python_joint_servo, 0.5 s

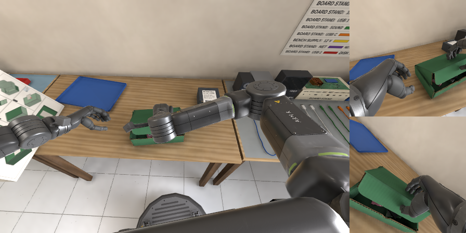R joints 75 19 -98 115 21 -95 102, 438 -6 915, 22 -2 -98, 97 -6 22, 43, tips 15 17 124, 21 75 125, 3 75 125, -13 75 122, -27 78 110. L joints 86 74 -109 117 57 -17 62, 443 216 939, 5 -52 -85, -98 15 -15, 26, tips 15 -26 125, 21 -67 125, 4 -67 125, -13 -68 121, -28 -70 109. Torso joints 329. Base. Head -9 51. Camera 74 -10 1414, 60 -10 -79, -16 -99 0
right.servo_j([1.301, 0.338, -1.716, 2.015, 0.374, -1.666, 1.776])
right.gripper.move(0.043)
right.move_thumb(0.015, 0.017, 0.124)
right.move_index(0.021, 0.075, 0.125)
right.move_middle(0.003, 0.075, 0.125)
right.move_ring(-0.013, 0.075, 0.122)
right.move_little(-0.027, 0.078, 0.110)
left.servo_j([1.497, 1.287, -1.904, 2.042, 0.993, -0.291, 1.079])
left.gripper.move(0.026)
left.move_thumb(0.015, -0.026, 0.125)
left.move_index(0.021, -0.067, 0.125)
left.move_middle(0.004, -0.067, 0.125)
left.move_ring(-0.013, -0.068, 0.121)
left.move_little(-0.028, -0.070, 0.109)
torso.move(0.329)
base.move(0.000, 0.000, 0.000)
head.move(-0.160, 0.898)

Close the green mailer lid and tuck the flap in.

right.servo_j([1.267, 0.335, -1.760, 2.010, 0.340, -1.655, 1.817])
right.gripper.move(0.039)
right.move_thumb(0.014, 0.020, 0.124)
right.move_middle(0.004, 0.074, 0.125)
left.servo_j([1.497, 1.286, -1.903, 2.041, 0.992, -0.290, 1.080])
left.move_thumb(0.016, -0.026, 0.125)
left.move_index(0.021, -0.068, 0.125)
left.move_ring(-0.012, -0.067, 0.121)
head.move(-0.158, 0.898)
